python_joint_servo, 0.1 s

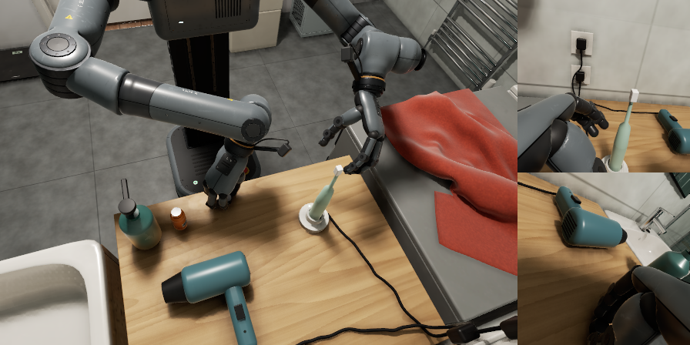R joints 80 39 -79 89 -125 100 -62, 561 -76 20, 0 -1 -100, 59 -81 1, 21, tips 17 25 124, 25 60 125, 6 63 124, -13 40 67. L joints 22 47 -2 109 -122 65 -127, 598 155 168, 21 -66 -72, -97 -25 -5, 65, tips 17 -6 124, 27 -87 124, 6 -88 125, -16 -87 121. Torso joints 605. Camera 885 -159 699, -47 22 -85, 32 95 8
right.servo_j([1.393, 0.689, -1.372, 1.548, -2.181, 1.751, -1.080])
right.gripper.move(0.021)
right.move_thumb(0.017, 0.025, 0.124)
right.move_index(0.025, 0.060, 0.125)
right.move_middle(0.006, 0.063, 0.124)
right.move_ring(-0.013, 0.040, 0.067)
left.servo_j([0.379, 0.820, -0.030, 1.902, -2.132, 1.127, -2.209])
left.gripper.move(0.065)
left.move_thumb(0.017, -0.006, 0.124)
left.move_index(0.027, -0.087, 0.124)
left.move_middle(0.006, -0.088, 0.125)
left.move_ring(-0.016, -0.087, 0.121)
torso.move(0.605)

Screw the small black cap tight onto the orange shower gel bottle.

right.servo_j([1.393, 0.688, -1.373, 1.548, -2.182, 1.751, -1.079])
right.gripper.move(0.003)
right.move_thumb(0.017, 0.032, 0.123)
right.move_index(0.025, 0.059, 0.125)
right.move_middle(0.006, 0.059, 0.124)
right.move_ring(-0.013, 0.040, 0.064)
left.servo_j([0.295, 0.755, -0.069, 2.068, -2.330, 1.102, -1.988])
left.move_index(0.027, -0.087, 0.125)
